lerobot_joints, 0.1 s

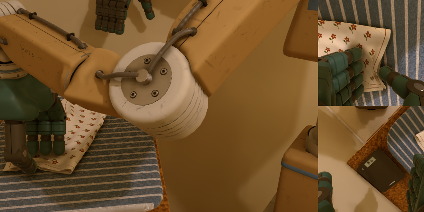R joints 68 -7 48 7 -111 -65, 645 4 266, 0 0 -100, 0 100 0, 156, tips 0 -96 181, 43 93 184, 14 93 184, -14 93 184, -43 93 184. L joints 15 45 86 46 -100 -51, 468 498 109, 1 -2 -100, -60 80 -3, 31, tips 0 29 180, 43 -27 183, 14 -27 183, -14 -27 183, -43 -27 183. Torso joints 739. Camera -94 785 515, 56 -69 -46, -78 -62 -1
{"right_j1.pos": 67.7, "right_j2.pos": -6.9, "right_j3.pos": 47.8, "right_j4.pos": 7.4, "right_j5.pos": -110.5, "right_j6.pos": -65.0, "right_grip.pos": 100, "right_thumb_x.pos": 0.0, "right_thumb_y.pos": -95.8, "right_thumb_z.pos": 180.6, "right_index_x.pos": 42.7, "right_index_y.pos": 92.9, "right_index_z.pos": 183.7, "right_middle_x.pos": 14.2, "right_middle_y.pos": 92.9, "right_middle_z.pos": 183.7, "right_ring_x.pos": -14.2, "right_ring_y.pos": 92.9, "right_ring_z.pos": 183.7, "right_little_x.pos": -42.7, "right_little_y.pos": 92.9, "right_little_z.pos": 183.7, "left_j1.pos": 14.5, "left_j2.pos": 45.3, "left_j3.pos": 86.0, "left_j4.pos": 46.4, "left_j5.pos": -100.1, "left_j6.pos": -51.4, "left_grip.pos": 20, "left_thumb_x.pos": 0.0, "left_thumb_y.pos": 29.4, "left_thumb_z.pos": 179.8, "left_index_x.pos": 42.7, "left_index_y.pos": -27.3, "left_index_z.pos": 183.1, "left_middle_x.pos": 14.2, "left_middle_y.pos": -27.3, "left_middle_z.pos": 183.1, "left_ring_x.pos": -14.2, "left_ring_y.pos": -27.3, "left_ring_z.pos": 183.1, "left_little_x.pos": -42.7, "left_little_y.pos": -27.3, "left_little_z.pos": 183.1, "t1.pos": 739.4}

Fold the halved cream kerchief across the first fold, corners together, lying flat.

{"right_j1.pos": 67.8, "right_j2.pos": -6.8, "right_j3.pos": 47.6, "right_j4.pos": 7.5, "right_j5.pos": -110.4, "right_j6.pos": -65.0, "right_grip.pos": 100, "right_thumb_x.pos": 0.0, "right_thumb_y.pos": -95.8, "right_thumb_z.pos": 180.6, "right_index_x.pos": 42.7, "right_index_y.pos": 92.8, "right_index_z.pos": 183.7, "right_middle_x.pos": 14.2, "right_middle_y.pos": 92.8, "right_middle_z.pos": 183.7, "right_ring_x.pos": -14.2, "right_ring_y.pos": 92.8, "right_ring_z.pos": 183.7, "right_little_x.pos": -42.7, "right_little_y.pos": 92.8, "right_little_z.pos": 183.7, "left_j1.pos": 14.6, "left_j2.pos": 44.6, "left_j3.pos": 85.5, "left_j4.pos": 45.7, "left_j5.pos": -99.9, "left_j6.pos": -51.7, "left_grip.pos": 15, "left_thumb_x.pos": 0.0, "left_thumb_y.pos": 25.4, "left_thumb_z.pos": 179.8, "left_index_x.pos": 42.7, "left_index_y.pos": -23.5, "left_index_z.pos": 183.1, "left_middle_x.pos": 14.2, "left_middle_y.pos": -23.5, "left_middle_z.pos": 183.1, "left_ring_x.pos": -14.2, "left_ring_y.pos": -23.5, "left_ring_z.pos": 183.1, "left_little_x.pos": -42.7, "left_little_y.pos": -23.5, "left_little_z.pos": 183.1, "t1.pos": 739.2}
